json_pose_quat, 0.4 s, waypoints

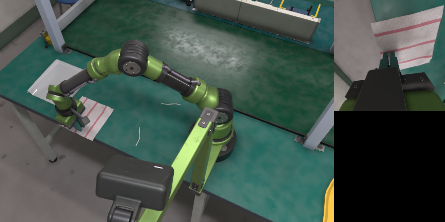R 467 169 768, 0 -11 -99, 0 -99 11, 8. Camera -121 571 1716, 28 -52 -81, -89 -45 -1
{"arm": {"position": [0.467, 0.169, 0.768], "rotation": [0.053, 0.999, 0.001, -0.002], "gripper": 0.008}}

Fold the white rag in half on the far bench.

{"arm": {"position": [0.470, 0.188, 0.777], "rotation": [0.201, 0.979, 0.001, -0.003], "gripper": 0.026}}
